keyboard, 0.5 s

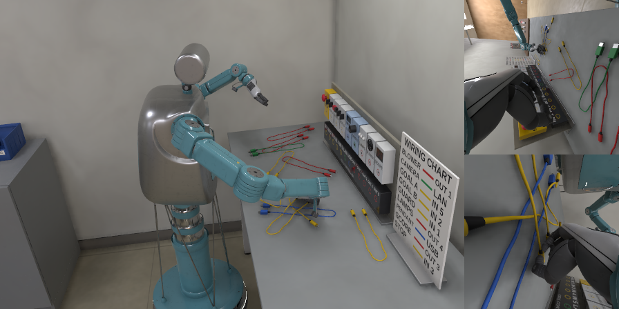R 233 920 1411, 44 74 50, -75 0 66, 2, tips 18 34 106, 19 58 108, 7 43 66. L 114 694 1955, 67 74 5, -8 1 100, 11, tips 17 -28 106, 18 -66 108, 6 -44 75. Base. Camera 921, -4 44 90, 100 9 0

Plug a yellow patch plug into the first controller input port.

R> a4 r31 s3 e1 x2 thumb -1 -3 3 index 0 4 2 middle 0 1 -2
